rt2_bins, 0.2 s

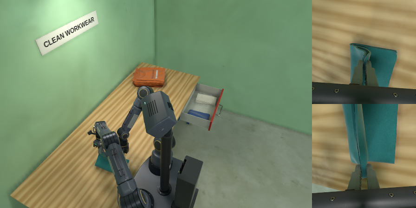R 347 -96 903, -1 32 -95, 5 -94 -32, 11. L 522 -84 904, -2 32 -95, 5 -94 -32, 4. Base. Camera -226 523 2184, 32 -66 -68, -91 -42 -1

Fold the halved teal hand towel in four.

0 129 114 115 140 129 128 241 129 113 115 140 127 129 255 128 128 128
